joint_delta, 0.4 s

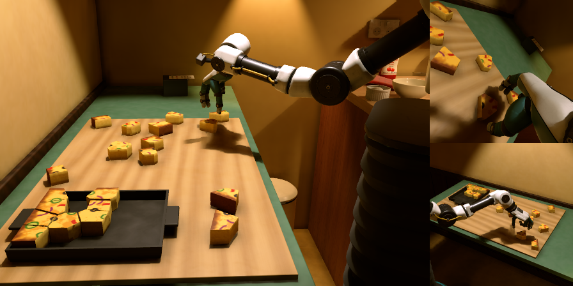R joints 44 4 58 -17 -70 33, 654 -326 95, 0 0 -100, 83 -56 0, 69, tips 15 5 124, 24 88 125, 7 88 125, -10 40 66, -21 39 60. Torso joints 422. Base. Camera 96 774 439, 42 -84 -36, -89 -45 1

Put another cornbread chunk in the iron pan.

R505500484499511503502t500499500i500500500m500502500r500500500l499500499 B500500500
